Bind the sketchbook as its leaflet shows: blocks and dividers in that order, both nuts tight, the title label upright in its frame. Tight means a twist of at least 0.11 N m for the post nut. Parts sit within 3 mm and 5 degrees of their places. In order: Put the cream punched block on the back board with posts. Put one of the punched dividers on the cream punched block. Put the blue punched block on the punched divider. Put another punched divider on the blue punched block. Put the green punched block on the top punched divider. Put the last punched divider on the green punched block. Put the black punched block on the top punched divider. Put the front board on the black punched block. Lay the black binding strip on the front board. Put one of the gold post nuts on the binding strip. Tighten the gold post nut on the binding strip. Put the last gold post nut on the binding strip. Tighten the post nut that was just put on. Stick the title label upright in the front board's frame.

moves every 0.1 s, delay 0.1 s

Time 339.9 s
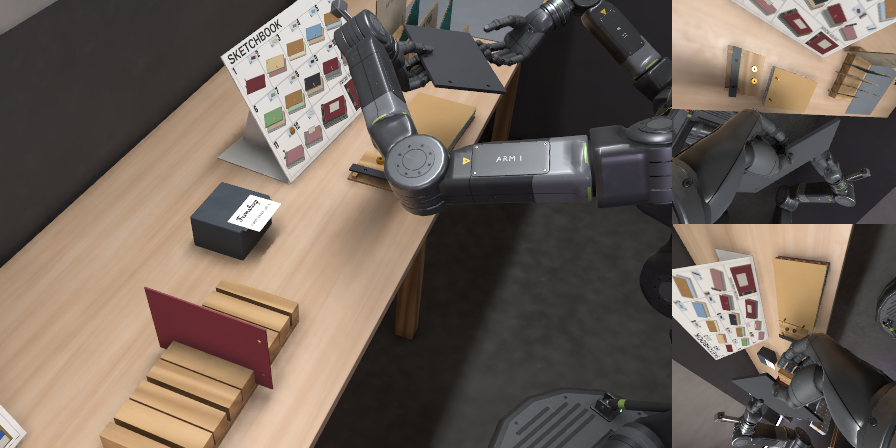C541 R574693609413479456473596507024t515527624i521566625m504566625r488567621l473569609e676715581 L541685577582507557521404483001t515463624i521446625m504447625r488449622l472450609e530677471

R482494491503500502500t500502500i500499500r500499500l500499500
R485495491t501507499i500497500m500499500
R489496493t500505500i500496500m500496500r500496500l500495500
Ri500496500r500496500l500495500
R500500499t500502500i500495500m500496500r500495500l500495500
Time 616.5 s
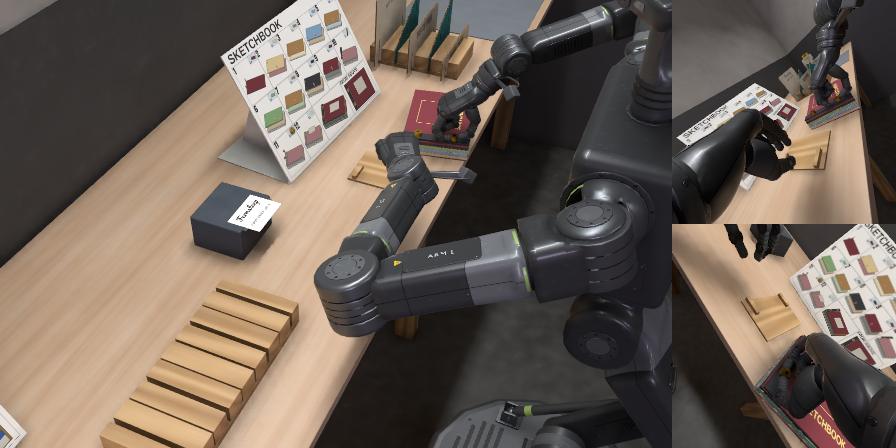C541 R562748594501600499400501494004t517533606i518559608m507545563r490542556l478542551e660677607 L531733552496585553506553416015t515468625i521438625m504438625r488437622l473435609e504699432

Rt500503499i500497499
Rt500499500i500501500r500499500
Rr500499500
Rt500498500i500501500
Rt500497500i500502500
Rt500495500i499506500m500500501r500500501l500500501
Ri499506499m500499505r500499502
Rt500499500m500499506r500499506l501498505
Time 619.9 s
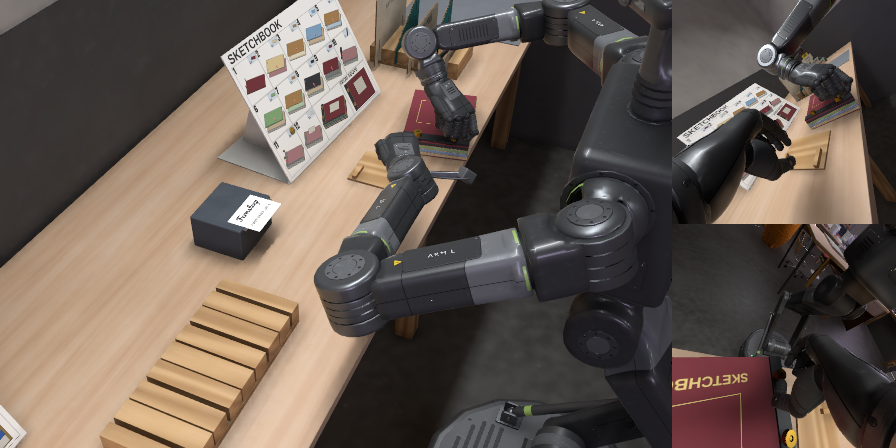C541 R562746593501600500569500428011t517529607i517566608m506544574r490540566l479539560e616683610 L531733552496585553506553416015t515468625i521438625m504438625r488437622l473435609e504699432

Rt501506498i501494498m500500497r500500497l500500498
Rt500501500i500498500m500500501r500500501l500501500
Rt500498501i500496501m500500501r500500501l500500501
Rl500500501
R501499499i501495500
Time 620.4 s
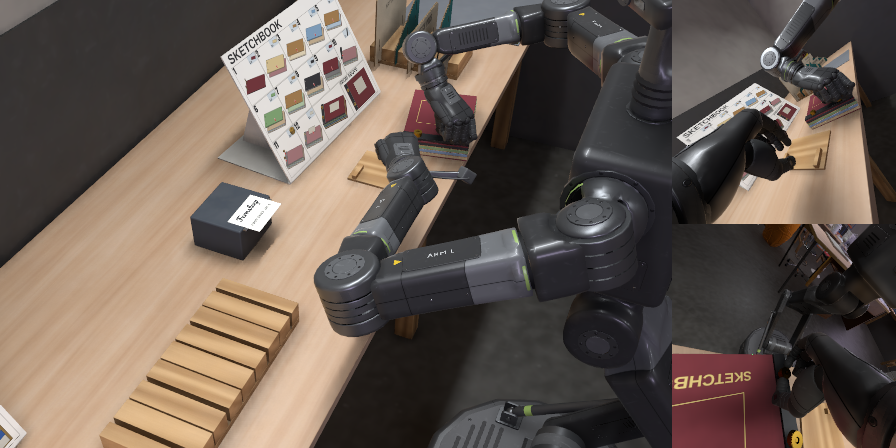C541 R562748593500600500569500428007t517531606i518562607m506543573r490540565l479539559e616684610 L531733552496585553506553416015t515468625i521438625m504438625r488437622l473435609e504699432

Ri501495500
Rt500502499i500499499
Rt501506498i501496498m500500498r500500498l500500498
Rt501509496i501493495m500500497r500500497
R500499499500503500500t501507497i501493496m500500497l501500497
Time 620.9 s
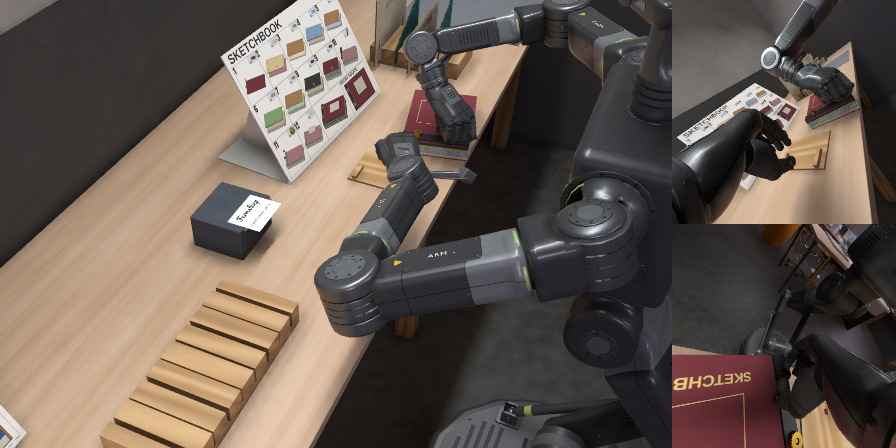C541 R562748593500600500569500428005t518531606i519559608m506543573r490540565l479539559e616684610 L531733552496585553506553416015t515468625i521438625m504438625r488437622l473435609e504699432

R500499499500521500500t500502499i501495498m500500497r500500497
R500499499500541500500i501497499m500500497r500500497l501501498e526497504
R500499499500551500500m500500497r500500497l500500498
R500499499501553500500i500496498m500500497r500500497l500500498
R500499499500553500500t500502499i500495498m500500497l500500498
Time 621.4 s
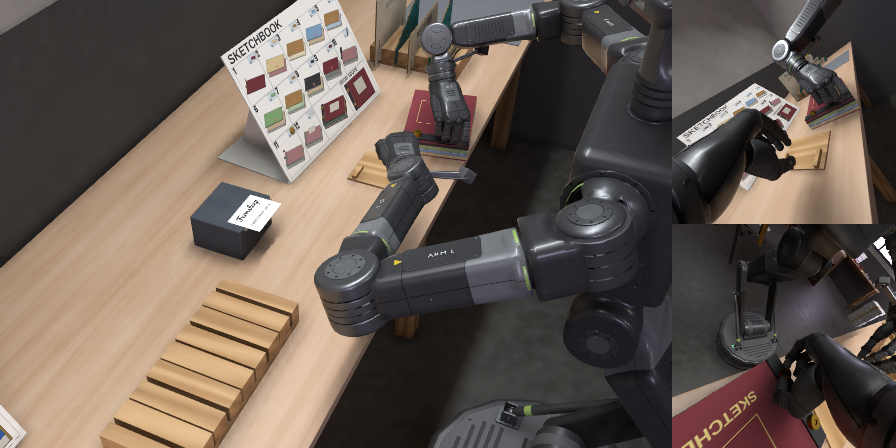C541 R562748593500600500528500404004t518532606i519559607m506544569r490540561l479540555e625683612 L531733552496585553506553416015t515468625i521438625m504438625r488437622l473435609e504699432

R500499499500552501500t500503498i500494497m500500497r500501497l500501498
R501499499500552501500t500504498i501493497m500500497l500501498
R501498499500553501500t501505497m500501498l500501498
R501498499500550500500t501506497i502492496m500501498r499501499
R501499499501545500500l500501499
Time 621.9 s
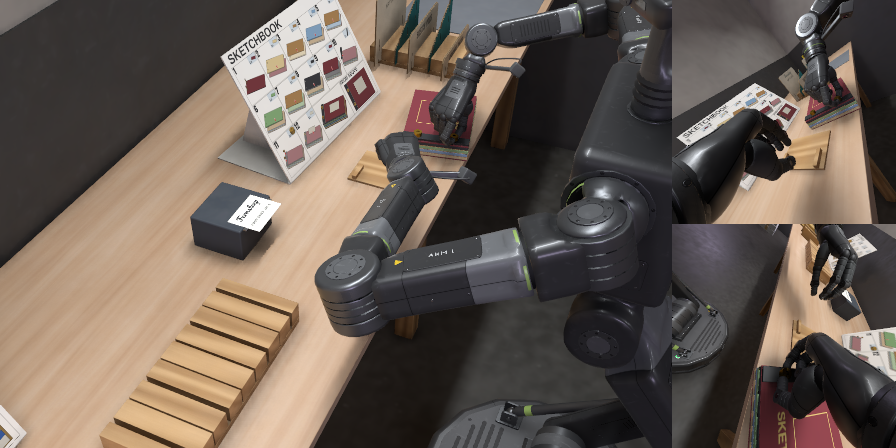C541 R562748594501600500431501427004t517533606i518559607m506544564r491541557l478541552e648680610 L531733552496585553506553416015t515468625i521438625m504438625r488437622l473435609e504699432

R501499499501539501500m500501499r499501499
R501498498500535501500r500501499
R501498498500530501500
R501499498500525500500
R501498498501517500500
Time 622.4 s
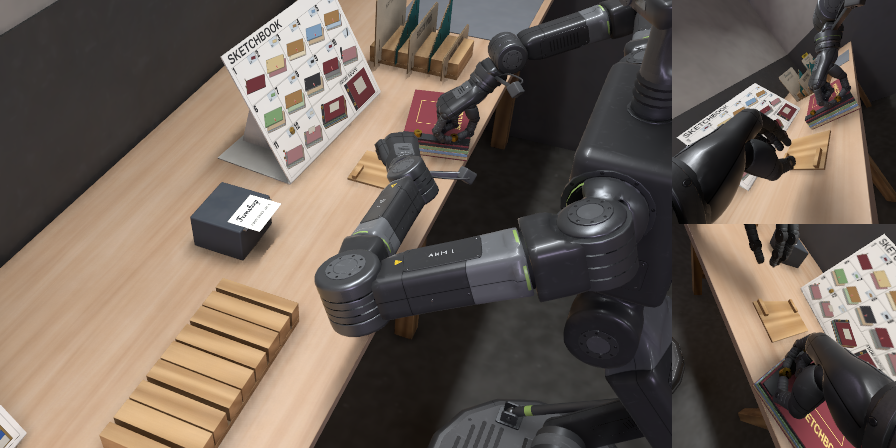C541 R562748594501600499401501483004t517533606i519559608m506545563r490542556l478542551e659677607 L531733552496585553506553416015t515468625i521438625m504438625r488437622l473435609e504699432

R501499498501508500500
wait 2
Rt502505498i501493497r500501500
Rt501502499i500497499
Rt500499500i500501500r500499500
Rr500499500
R500499499t500498500i500501500
Rt500497500i500502500
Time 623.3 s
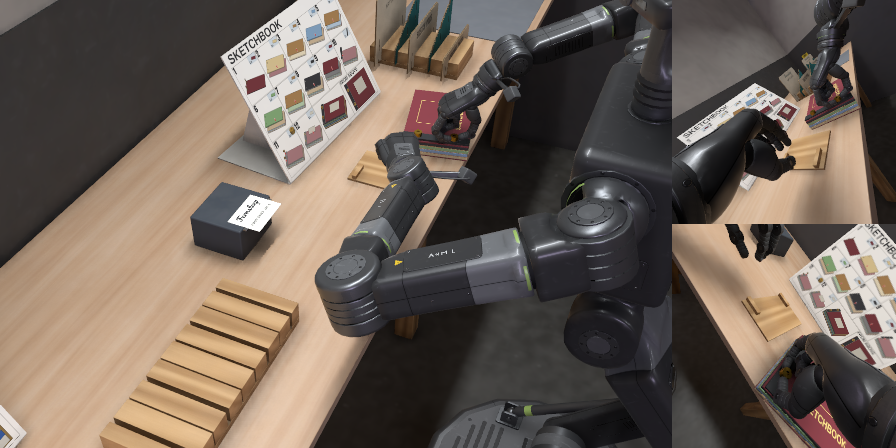C541 R562748593501600500400501494006t517532606i519561608m506545563r490542556l478542551e660676607 L531733552496585553506553416015t515468625i521438625m504438625r488437622l473435609e504699432

Rt500495501i500505500m500500501
Rt500496500i499506500m500499505r500498503l500499501
R500499499t500499500i498503500m500499506r500499506l501498505
Rm500500506r500499505l500499504
Ri499500500m500500506l500499503
R500496499m500499505r500500502l501498503
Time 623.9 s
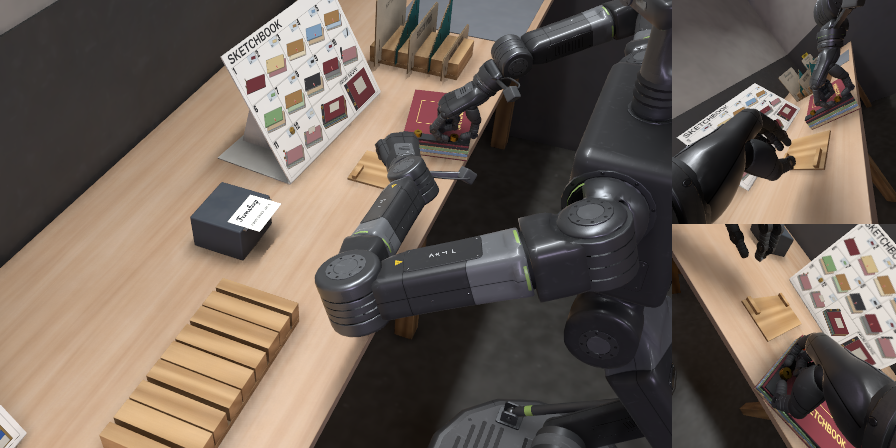C541 R562748594501600500400501494013t517528607i518566608m506544569r490541561l478540555e659676607 L531733552496585553506553416015t515468625i521438625m504438625r488437622l473435609e504699432

R500492499t501500500r500500502l501499503
R500490499500489500500r500500502
R500491499500476500500m500500501r500500502
R499493499500466500500r500500502l500500501
R499496499500461500500l500500501
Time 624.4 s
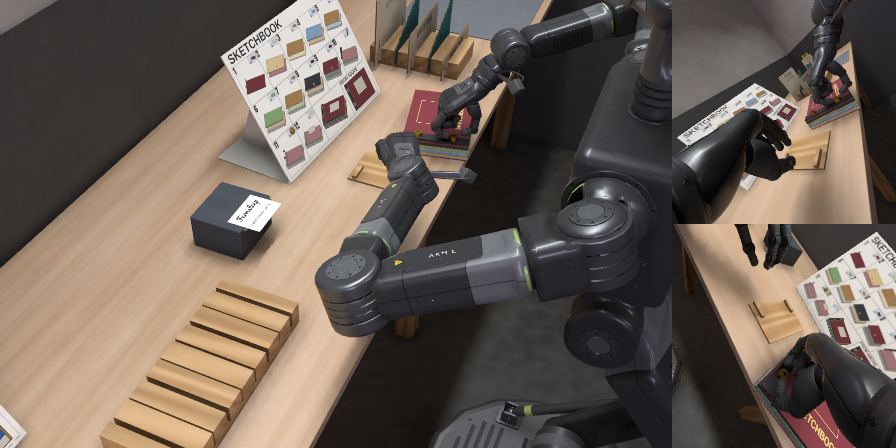C541 R562745593501600500402501478012t518528607i517566608m506543574r490540564l479539558e659676607 L531733552496585553506553416015t515468625i521438625m504438625r488437622l473435609e504699432

R498498498500456500500l500500501
R498499498500451500500
R499499498500445500500
R499499498500443500500e453512507
R499499497500442500500
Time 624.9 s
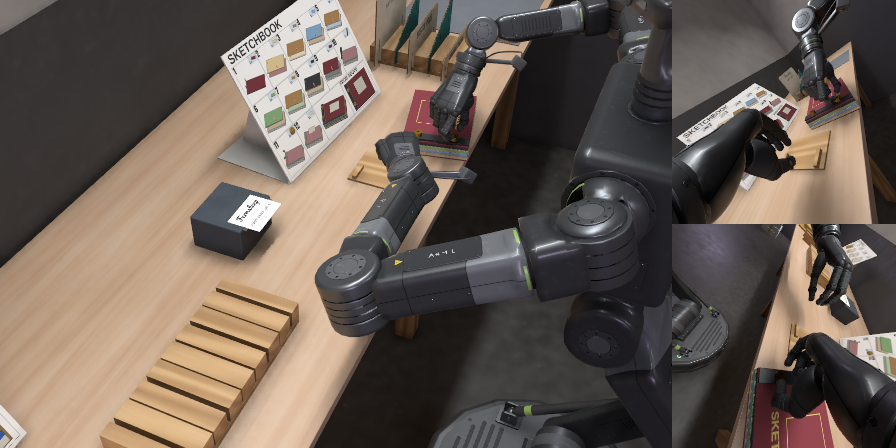C541 R562744593501600501449501414012t518528607i517566608m506543574r490540566l479539559e646681611 L531733552496585553506553416015t515468625i521438625m504438625r488437622l473435609e504699432

R500499498500442500500
R501499498500443499500e452506499
R501499499501446499500
R501499499501453499500
R502499499501470499500
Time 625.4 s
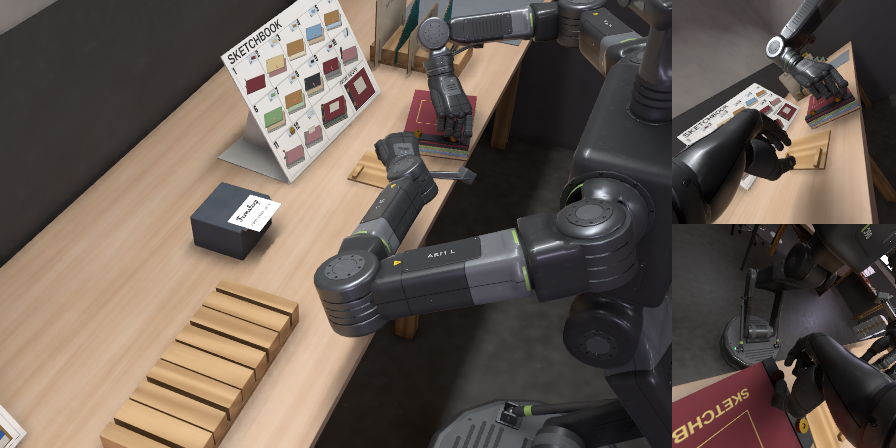C541 R562744593499600499538500408012t518528607i517566608m506543574r490540566l479539559e622685611 L531733552496585553506553416015t515468625i521438625m504438625r488437622l473435609e504699432

R501499499501487500500
R501499499501496500500
hold
hold
R500503499t500501500i500499500
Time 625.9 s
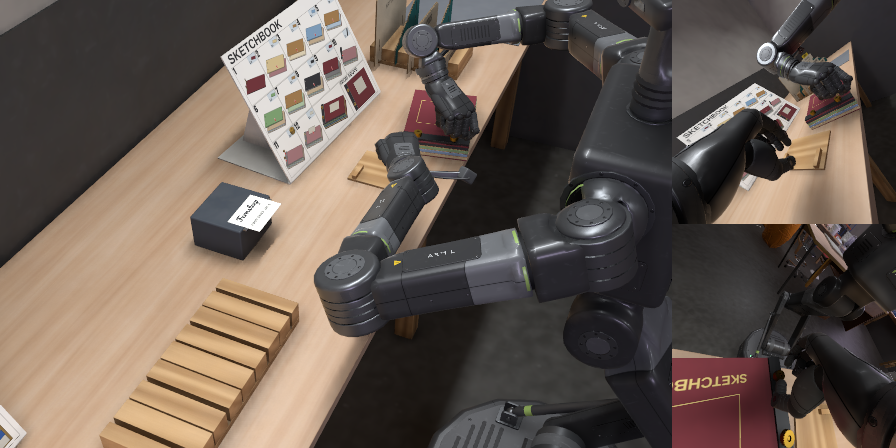C541 R562744593500600500570500428012t518528607i517566608m506543574r490540566l479539559e616686610 L531733552496585553506553416015t515468625i521438625m504438625r488437622l473435609e504699432

R501507500
R501508500t500503499i500497499
R501507500t500501500i500499500
Rt500502499i501497499
R501501499t500501500i500498500
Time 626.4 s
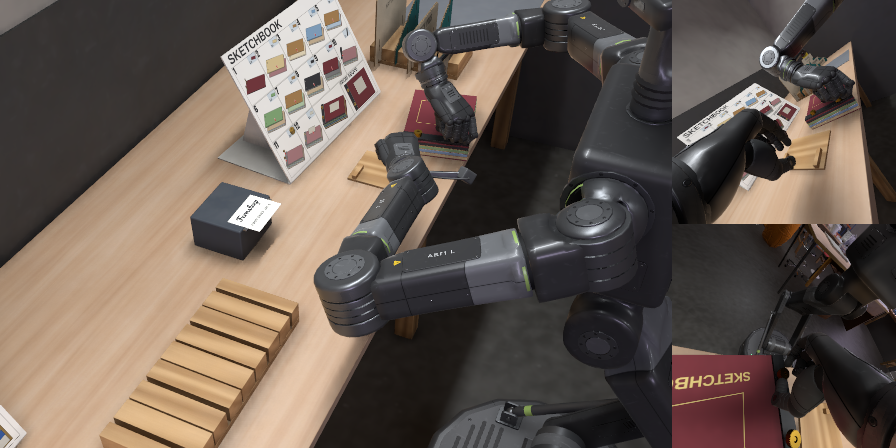C541 R562747593500600500569500428009t518530606i518565607m506543574r490540566l479539559e616687610 L531733552496585553506553416015t515468625i521438625m504438625r488437622l473435609e504699432

Rt500503500i501495500
Rt500503501i500496501
Rt500499500i500495500
R500499499501504500500t500500499i500499499
R500499499501521500500t501505497i501496497m500500498r500500499l500501499
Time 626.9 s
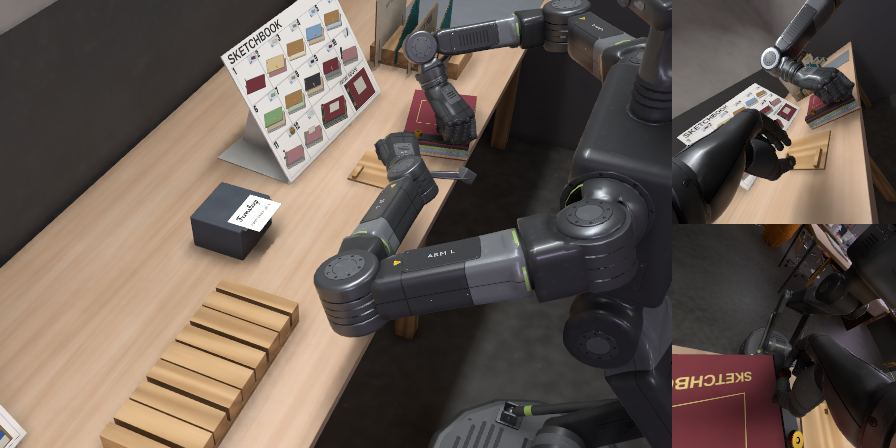C541 R562748593500600500569500428006t518531607i518560608m506543574r490540566l479539559e616687610 L531733552496585553506553416015t515468625i521438625m504438625r488437622l473435609e504699432

R499499499500541500500t501509496i501494496m500500497r500500497l501500497e526495504
R500499500500551500500t501509496i502493496m500500497l501500497
R501498500500553500500t501509497i502492497m500500497r500500497l501501497
R501498500500553500500m500500497r500500497l501500498
R501499500500553500500m500500497l500500498
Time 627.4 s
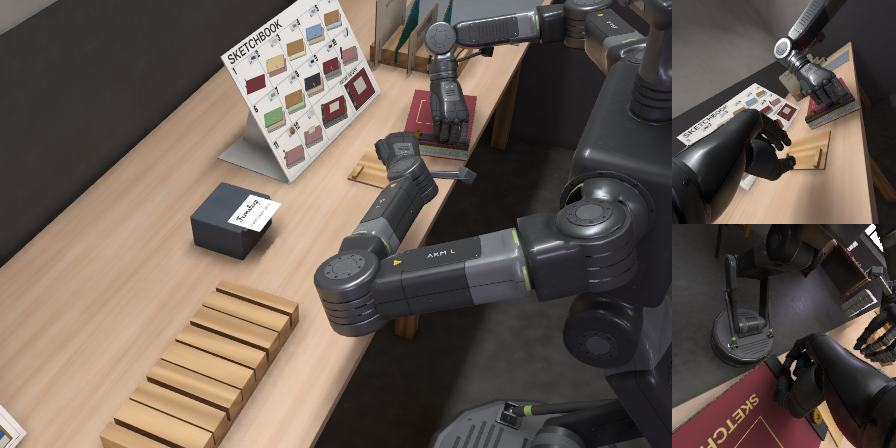C541 R562748593501600501509501400004t518533606i519560607m506543570r490540562l479539556e630685612 L531733552496585553506553416015t515468625i521438625m504438625r488437622l473435609e504699432

R501499500501553501500t501508496i500491496m500500497r500500497l500500498
R502499500501553501500
R502499500500550501500m500500497r500501497l500501498
R501499500500546500500
R501499499500541500500
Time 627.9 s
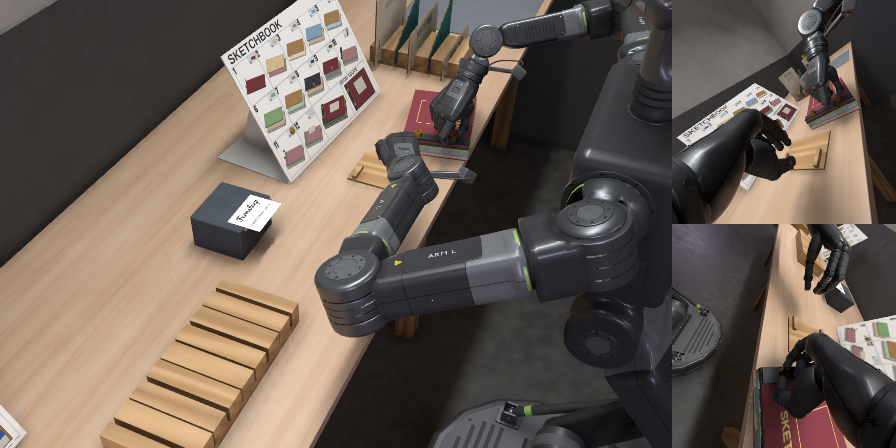C541 R562748594501600500425501434004t518533606i518560608m506543566r491541559l479540553e652680609 L531733552496585553506553416015t515468625i521438625m504438625r488437622l473435609e504699432

R501499499500535501500m500501498r499501499l500501499
R501499499500529501500
R501499499501524500500
R501499499501516499500m500501499r500501499l500501499
R501499499500508499500t501507496i502493496
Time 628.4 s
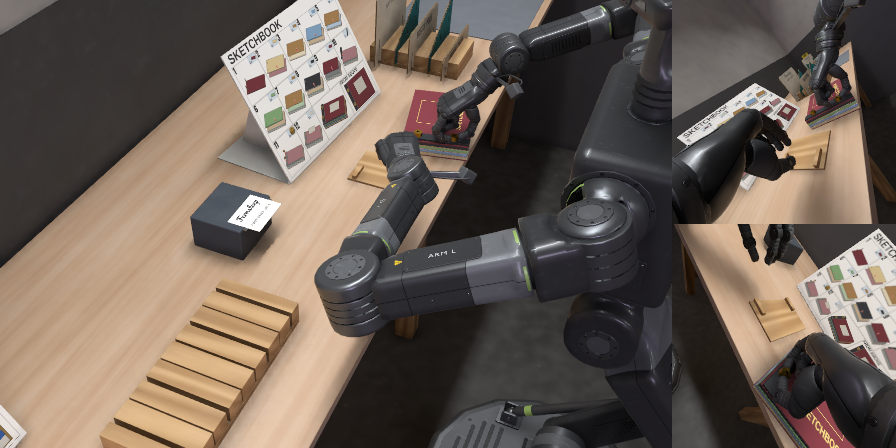C541 R562748594500600499401500488004t518533606i518560608m506544563r490542557l478541552e659677607 L531733552496585553506553416015t515468625i521438625m504438625r488437622l473435609e504699432

Rt501506497i501494497r500501499
Rt501505497
Rt500504498i500495498
Rt500503498
Ri501496498
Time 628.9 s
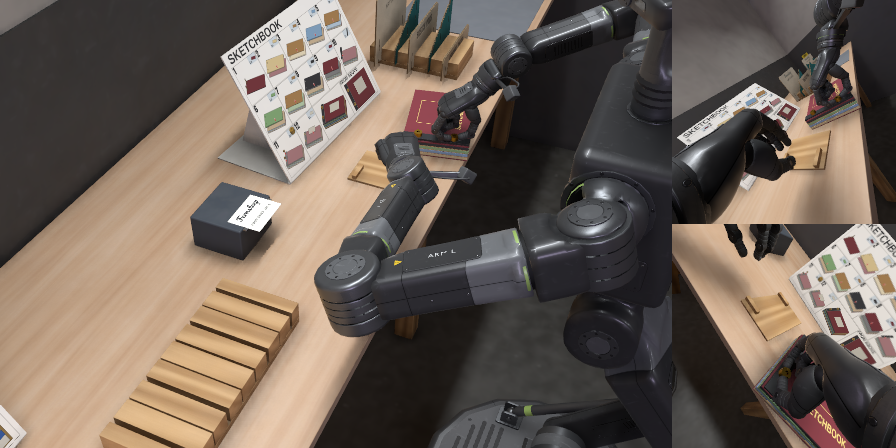C541 R562748594501600499400501495005t518533606i518560608m506545562r490543556l478542551e660677607 L531733552496585553506553416015t515468625i521438625m504438625r488437622l473435609e504699432

Rt500501499i500498499
Rt500499500i500501500
Ri500501500
Rt500497501i500502500
Rt500497501i500502500
Rt500496500i499504500
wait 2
Ri500502500
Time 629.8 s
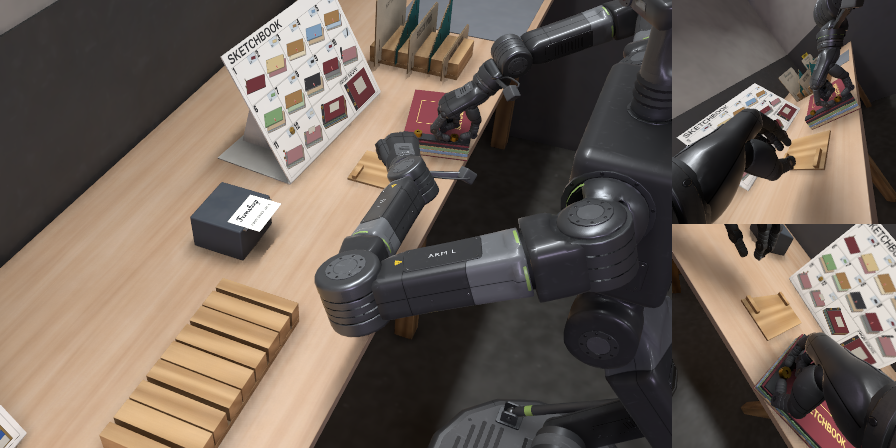C541 R562748594501600499400501495012t518528607i518565607m506545562r490543556l478542551e660677607 L531733552496585553506553416015t515468625i521438625m504438625r488437622l473435609e504699432

R499498498
R499495498
R500492499500499500500i500499500m500499502r500499501l500499501
R500491499500488500500i500499500m500499505r500499502l501497503
R500491499500474500500m500500506r500498506l501497504
R499493499500465500500m500500506r500499504l501499505
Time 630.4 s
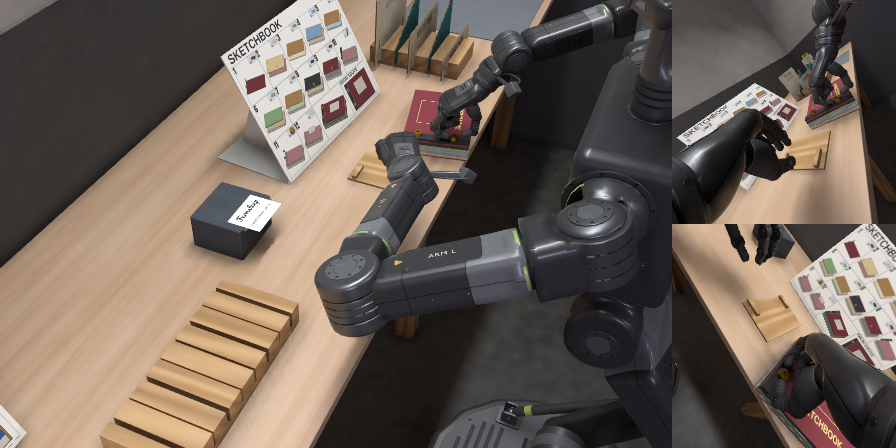C541 R562746594502600499401501489013t518527606i517566607m506544565r490542557l478541552e660676607 L531733552496585553506553416015t515468625i521438625m504438625r488437622l473435609e504699432

R498496499500461501500m500500506l500500503
R499498499500458501500m500499505r500500502l500500502e477507507
R499499498500451500500l500500502
R499499498500446500500r500500502
R499500497500443500500m500500501r500500502l500500502e453512507
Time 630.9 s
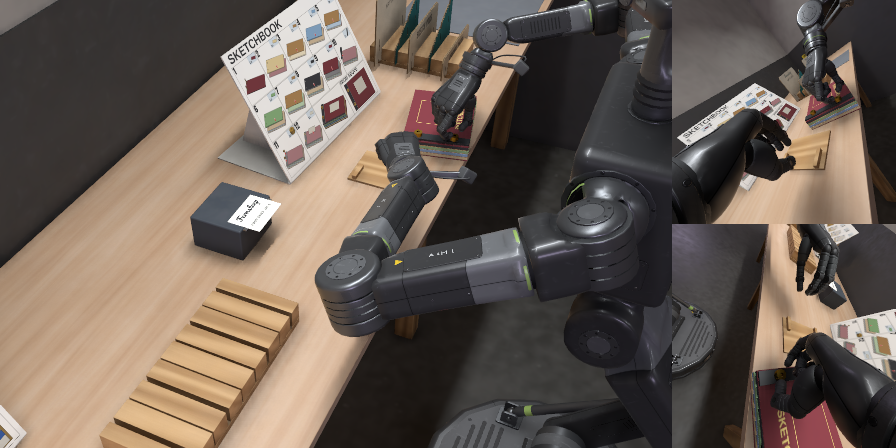C541 R562744594501600501433501425012t518527606i517566607m506544573r490541562l478539557e650679610 L531733552496585553506553416015t515468625i521438625m504438625r488437622l473435609e504699432

R500499498500442500500r500500502
R500498498500442500500r500500502
R501499498500444499500r500500502l501500501
R501499499501446499500e457503497
R501499499501453499500
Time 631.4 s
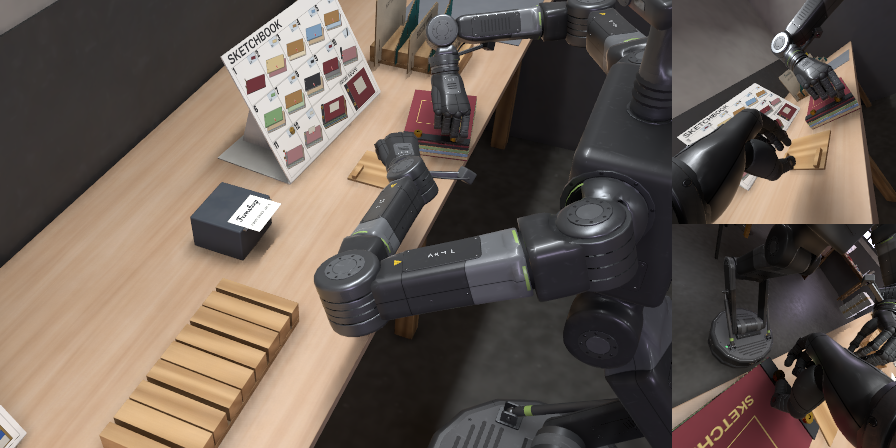C541 R562744593500600500529500404012t518527606i518566607m506543574r490541565l478539559e626685611 L531733552496585553506553416015t515468625i521438625m504438625r488437622l473435609e504699432

R501499499501470499500
R501500499501487500500
R501500500501496500500
R501499499501498500500
hold
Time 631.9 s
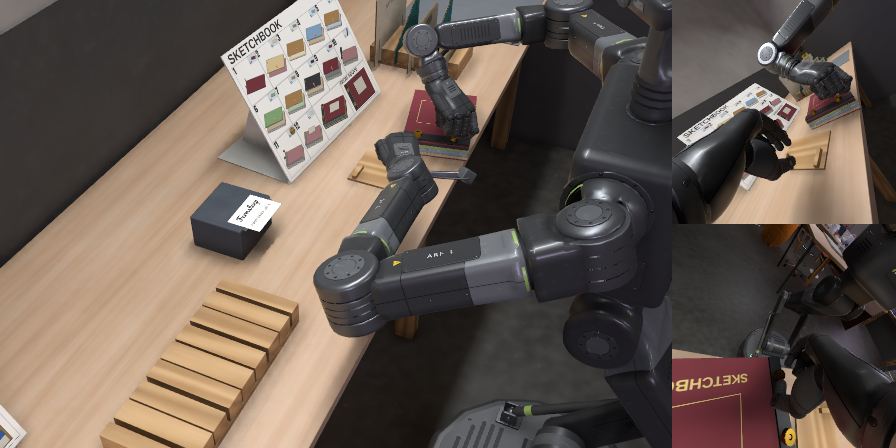C541 R562744593500600500569500428012t518527606i518566607m506543574r490541566l479539560e617686610 L531733552496585553506553416015t515468625i521438625m504438625r488437622l473435609e504699432

hold
R500503499t500501500
R501506499
R502508499500501500500t499503499i500498499m500500499r500500499l500500499
R501507499t500501500i500499500m499500500r500499500l500499500
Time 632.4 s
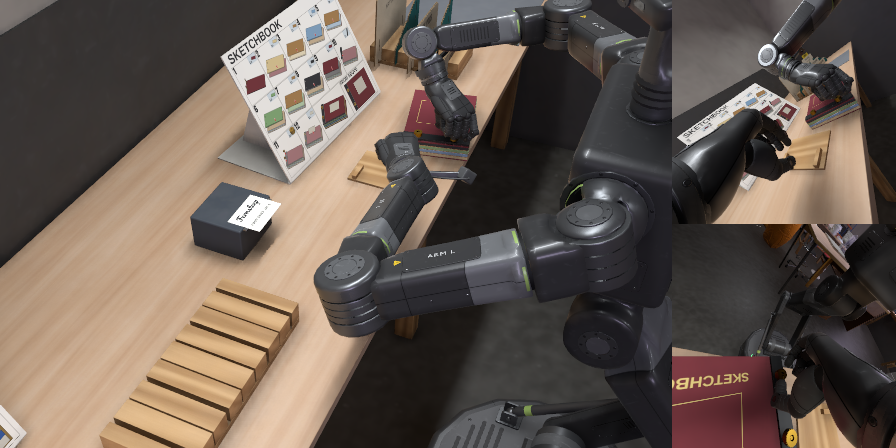C541 R562746593500600500570500428012t518528606i518566607m506543574r490541566l479539560e616686610 L531733552496585553506553416015t515468625i521438625m504438625r488437622l473435609e504699432

R501504499t500503499i500497499m500500499r500500499l500500499
Rt500501501i500499501m500500501r500500501l500500501
Rt500504501i500496501
Ri500496501
Rt500499500i501495500
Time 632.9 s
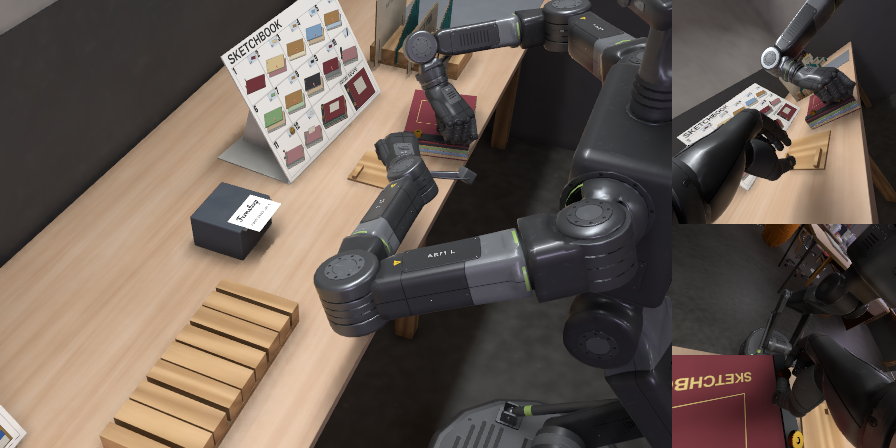C541 R562748593500600500569500428007t517531607i518563608m506543574r490540566l479539560e616687610 L531733552496585553506553416015t515468625i521438625m504438625r488437622l473435609e504699432

Rt500498499i501495500l500500499
Rt500500499i500499499
Rt500504498i500497498m500500499r500500499
Rt501508497i501494496m500500497r500500497l501500497
R500499499500503500500t501509496i502491496
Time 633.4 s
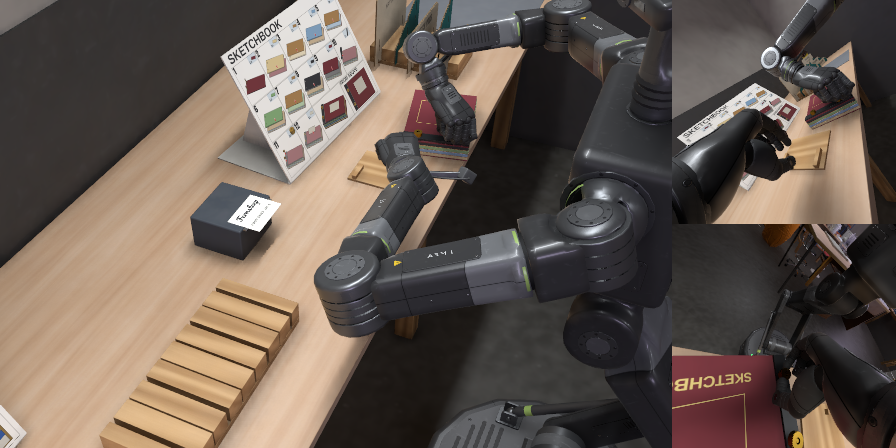C541 R562748593500600500569500428005t517531606i518560608m506543574r490540566l478539559e617687610 L531733552496585553506553416015t515468625i521438625m504438625r488437622l473435609e504699432

R500499499500521500500i502491495m500500497r500500497
R500499500500541500500t500506498i501493497m500500497r500500497l501501497
R501499500500551500500t500505498i500494497m500500497r500500497e536495504
R501499500501553500500t500506498i501493497m500500497r500500497
R501499500501553500500t501507497i502492496m500500497r500500497l500500498
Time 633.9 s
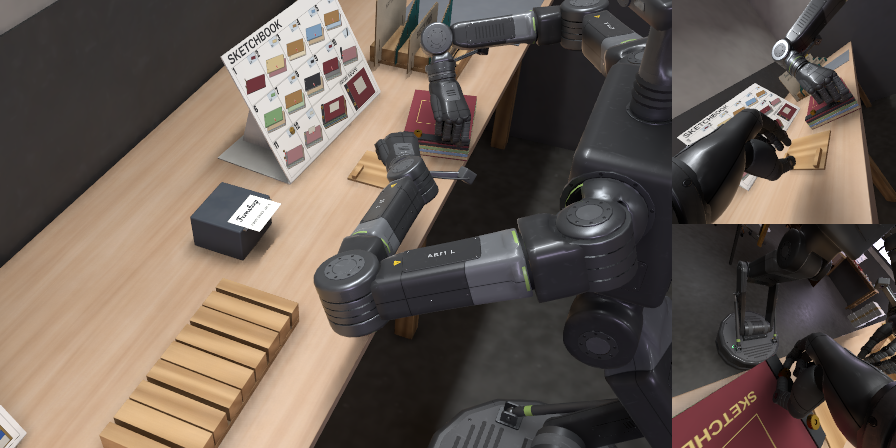C541 R562748593501600500519500402004t517532607i518560608m506543569r490540561l479540555e626686611 L531733552496585553506553416015t515468625i521438625m504438625r488437622l473435609e504699432

R501499500500554500500t501508496i502491495m500500497l500500498
R501499500500554500500t501509496i502490495m500500497r500501497l500500498
R502499500500553501500m500500497l500501498
R502499500500550501500m500501498
R502500500500547500500r499501499
